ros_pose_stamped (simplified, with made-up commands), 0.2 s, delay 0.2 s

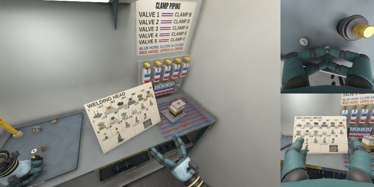R 356 -64 1012, 76 64 7, 64 -77 0, 112, tips 19 -66 131, 19 66 131, -19 66 131, -19 -66 131. L 171 551 852, 0 0 -100, 76 -65 0, 5, tips 19 11 108, 19 -11 108, -19 -6 108, -19 6 108. Base. Camera 135 15 1466, 77 12 -62, 16 -99 0
right_pose: {position: {x: 0.3560, y: -0.0640, z: 1.0116}, orientation: {x: -0.642, y: -0.233, z: -0.687, w: 0.249}}
right_gripper: {position: 0.1117}
right_thumb: {thumb_x: 0.0186, thumb_y: -0.0659, thumb_z: 0.1311}
right_index: {index_x: 0.0186, index_y: 0.0658, index_z: 0.1312}
right_middle: {middle_x: -0.0186, middle_y: 0.0658, middle_z: 0.1312}
right_ring: {ring_x: -0.0186, ring_y: -0.0658, ring_z: 0.1312}
left_pose: {position: {x: 0.1713, y: 0.5510, z: 0.8519}, orientation: {x: -0.907, y: -0.421, z: 0.002, w: 0.001}}
left_gripper: {position: 0.0053}
left_thumb: {thumb_x: 0.0186, thumb_y: 0.0109, thumb_z: 0.1075}
left_index: {index_x: 0.0186, index_y: -0.0106, index_z: 0.1075}
left_middle: {middle_x: -0.0186, middle_y: -0.0061, middle_z: 0.1081}
left_ring: {ring_x: -0.0186, ring_y: 0.0063, ring_z: 0.1081}
base: {forward: 0.0000, left: 0.0000, turn_left: 0.000}

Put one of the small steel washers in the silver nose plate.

right_pose: {position: {x: 0.3560, y: -0.0639, z: 1.0116}, orientation: {x: -0.642, y: -0.233, z: -0.687, w: 0.250}}
right_thumb: {thumb_x: 0.0186, thumb_y: -0.0658, thumb_z: 0.1312}
right_index: {index_x: 0.0186, index_y: 0.0657, index_z: 0.1312}
right_middle: {middle_x: -0.0186, middle_y: 0.0657, middle_z: 0.1312}
right_ring: {ring_x: -0.0186, ring_y: -0.0657, ring_z: 0.1312}
left_pose: {position: {x: 0.1719, y: 0.5512, z: 0.8575}, orientation: {x: -0.907, y: -0.421, z: 0.002, w: 0.001}}
left_gripper: {position: 0.0000}
left_thumb: {thumb_x: 0.0186, thumb_y: 0.0081, thumb_z: 0.1064}
left_index: {index_x: 0.0186, index_y: -0.0072, index_z: 0.1064}
left_middle: {middle_x: -0.0186, middle_y: -0.0016, middle_z: 0.1056}
left_ring: {ring_x: -0.0186, ring_y: 0.0018, ring_z: 0.1055}
base: {forward: -0.0001, left: 0.0001, turn_left: 0.000}
